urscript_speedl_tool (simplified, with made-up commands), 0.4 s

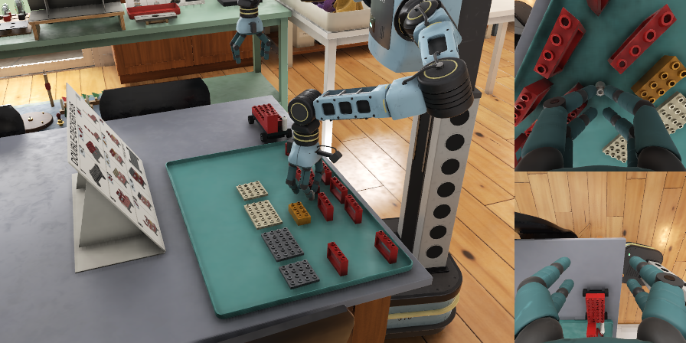R -39 589 1702, 0 100 0, 95 0 30, 80, tips 19 -48 131, 19 48 131, -19 48 131, -19 -48 131. L 97 719 1087, 0 100 -1, -55 0 -83, 8, tips 18 12 131, 19 -12 131, -19 -12 131, -19 12 131. Base. Camera 1510, -2 52 85, 100 3 0

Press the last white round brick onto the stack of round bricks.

right: speedl(in_tool([0.000, 0.000, 0.000, 0.00, 0.00, 0.00]), a=5)
right: rq_move(72)
right: set_thumb([0.000, 0.000, 0.000])
right: set_index([0.000, 0.000, 0.000])
right: set_middle([0.000, 0.000, 0.000])
right: set_ring([0.000, 0.000, 0.000])
left: speedl(in_tool([-0.001, 0.002, 0.007, 0.00, 0.00, 0.00]), a=5)
left: rq_move(240)
left: set_thumb([0.000, 0.000, 0.000])
left: set_index([0.000, 0.000, 0.000])
left: set_middle([0.000, 0.000, 0.000])
left: set_ring([0.000, 0.000, 0.000])
set_base([0.000, 0.000, 0.000])
